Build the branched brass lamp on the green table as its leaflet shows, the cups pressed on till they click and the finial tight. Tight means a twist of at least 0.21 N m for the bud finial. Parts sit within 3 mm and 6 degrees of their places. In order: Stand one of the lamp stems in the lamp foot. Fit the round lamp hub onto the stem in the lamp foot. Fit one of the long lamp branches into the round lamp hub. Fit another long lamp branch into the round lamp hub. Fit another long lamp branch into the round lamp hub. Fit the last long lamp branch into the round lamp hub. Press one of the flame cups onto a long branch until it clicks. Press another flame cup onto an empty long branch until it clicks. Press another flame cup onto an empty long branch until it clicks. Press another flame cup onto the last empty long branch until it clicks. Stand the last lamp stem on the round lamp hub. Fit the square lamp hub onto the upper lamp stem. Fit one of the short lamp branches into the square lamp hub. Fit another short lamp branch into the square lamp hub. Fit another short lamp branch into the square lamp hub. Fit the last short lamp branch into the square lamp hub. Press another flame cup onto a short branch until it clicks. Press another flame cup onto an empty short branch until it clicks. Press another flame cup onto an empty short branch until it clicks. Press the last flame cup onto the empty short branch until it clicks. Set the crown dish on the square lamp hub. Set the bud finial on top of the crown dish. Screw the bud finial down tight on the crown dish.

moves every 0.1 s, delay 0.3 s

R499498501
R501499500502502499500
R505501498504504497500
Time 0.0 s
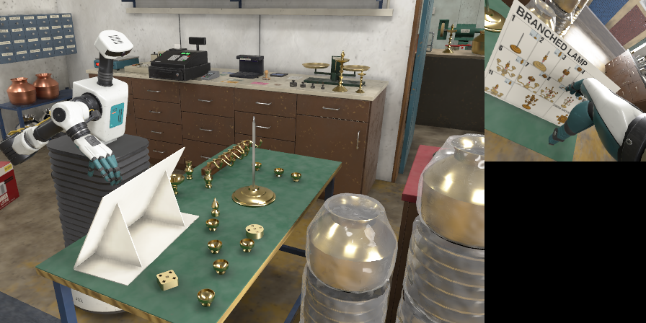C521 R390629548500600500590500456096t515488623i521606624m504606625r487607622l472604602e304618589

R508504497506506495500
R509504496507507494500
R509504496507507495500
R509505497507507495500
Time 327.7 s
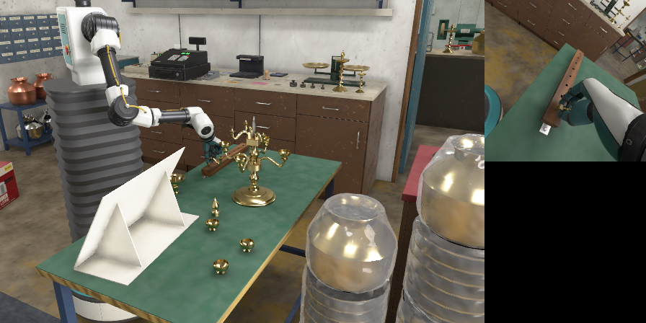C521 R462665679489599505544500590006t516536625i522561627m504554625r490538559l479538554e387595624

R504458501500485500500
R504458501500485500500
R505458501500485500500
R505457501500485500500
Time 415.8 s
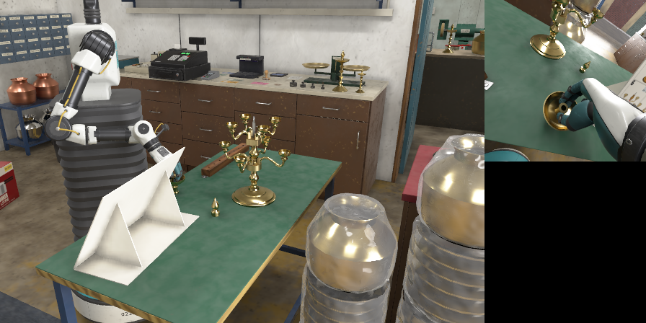C521 R430666630510598514581500441016t515531624i524562625m506561625r490540563l479539557e326611625

R501484501t502519494l500500498
R501482501t503520493m499488495r499500497l500500498
R501488501t503523492i497489496m499487494l500500498
Rt504525490i497488495m499486493r499501498
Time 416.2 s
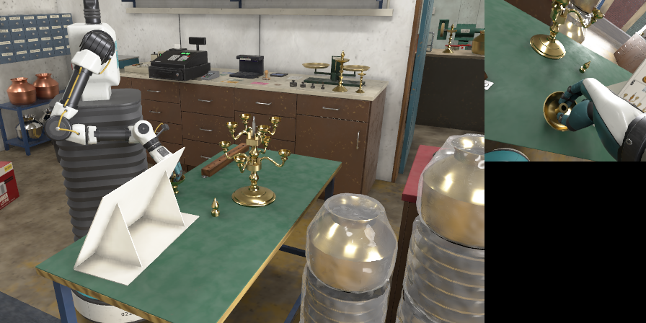C521 R429666630510598514581500441016t515531624i524561625m506561625r491540561l480539555e325611624

Rt504526490i497487495m500485493l500501499
hold
R504492502500499500500r500501499l500501499
R511482502500498500500
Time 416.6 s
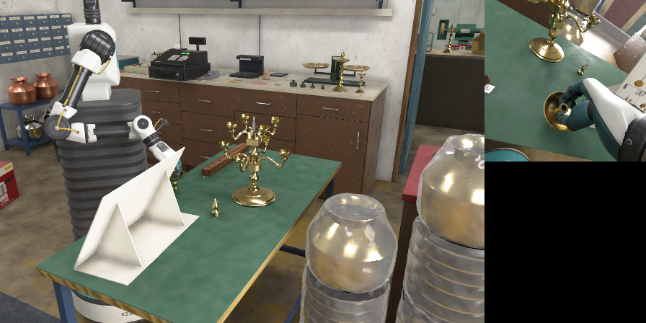C521 R430661630510598514581500441015t515531624i524562625m506561625r490540558l479540552e326610622

R519470502499497500500
R526459503499496500500t502526490r500502499l500501499
R530452503500496500500
R532449504500496500500
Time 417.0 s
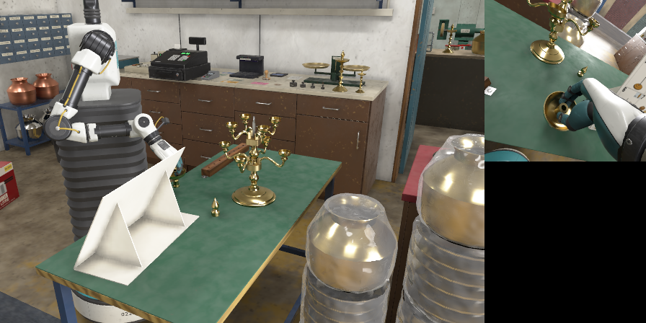C521 R432657630510598514582500443015t516531624i524562625m507561626r490541557l478541551e330611619

R533448504499495500500
R533448504499495500500
R533446504499495500500
R533447504500495500500
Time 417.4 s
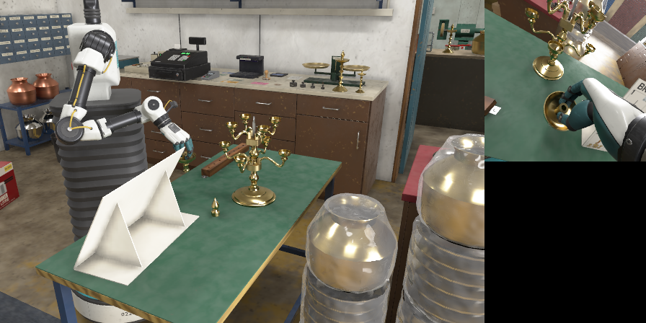C521 R445637631509598515585500448015t516531624i524562625m507561626r490543556l478542550e349609606

R532448504500495500500
R532448504499496499500
R532449505499496499500
R532451505500495500500
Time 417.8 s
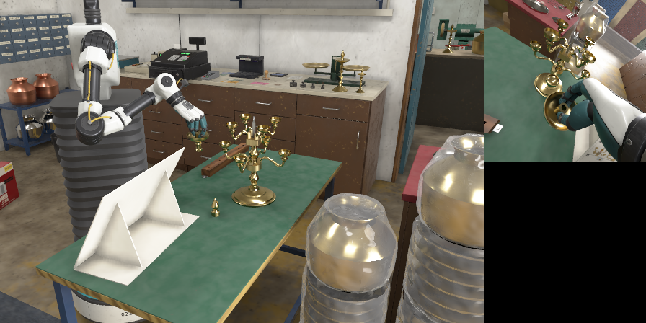C521 R457618631508599514589499454015t516531624i524562625m507561626r490543556l478542550e368603597

R534451503500495499500
R536451500499495499500
R540461493499495499500
R544479483500496499500
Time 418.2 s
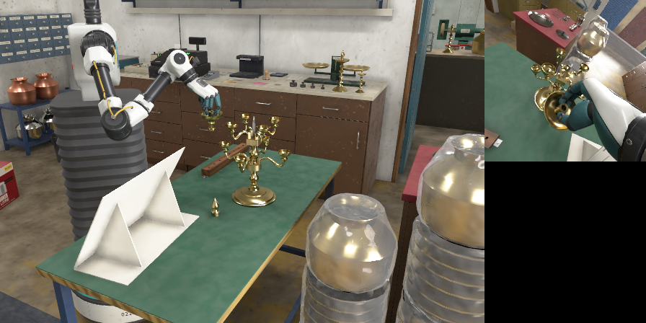C521 R471597632507599514592499460015t515531624i524562625m507561626r490543556l478542550e391601603

R547488476500496499500
R548484475499496498500t504526490m498484492
R546480479499496498500
R545481483499496498500
